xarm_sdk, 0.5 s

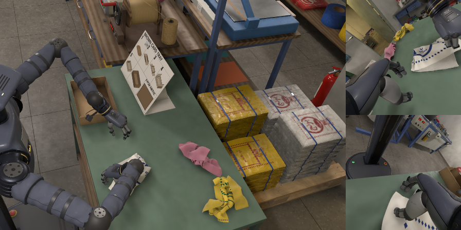R 439 -155 856, 2 2 -100, -69 72 0, 52, tips 15 13 125, 24 80 126, 6 80 126, -10 40 66, -22 39 59. L 528 55 940, 11 -10 -99, -76 64 -14, 47, tips 16 -15 125, 24 -77 126, 6 -77 125, -10 -40 66, -21 -39 60. Base. Camera 226 -1037 2270, 33 62 -72, 93 -36 11
right.set_servo_cartesian([439.1, -154.7, 855.9, 179.8, 1.6, -136.4])
right.set_gripper_position(456)
right.move_thumb(14.9, 13.3, 124.6)
right.move_index(23.9, 79.8, 125.8)
right.move_middle(6.1, 79.9, 125.7)
right.move_ring(-9.8, 40.0, 65.8)
right.move_little(-21.5, 39.0, 59.3)
left.set_servo_cartesian([528.0, 54.8, 940.1, -171.8, -0.3, -130.2])
left.set_gripper_position(413)
left.move_thumb(15.5, -15.4, 124.7)
left.move_index(23.8, -77.1, 125.6)
left.move_middle(6.1, -76.9, 125.3)
left.move_ring(-9.9, -39.9, 65.9)
left.move_little(-21.4, -39.2, 59.5)
base.move(0.0, 0.0, 0.0)

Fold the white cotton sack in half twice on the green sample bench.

right.set_servo_cartesian([439.9, -154.6, 849.9, 179.9, 1.7, -136.6])
right.move_thumb(15.0, 13.3, 124.6)
right.move_index(23.8, 79.9, 125.7)
right.move_middle(6.1, 79.9, 125.6)
right.move_ring(-9.8, 39.9, 65.7)
right.move_little(-21.2, 38.9, 59.2)
left.set_servo_cartesian([527.9, 54.9, 940.1, -171.8, -0.4, -130.2])
left.set_gripper_position(416)
left.move_thumb(15.4, -15.4, 124.6)
left.move_middle(6.3, -76.7, 124.7)
left.move_ring(-9.9, -39.8, 65.9)
left.move_little(-20.9, -39.5, 58.7)
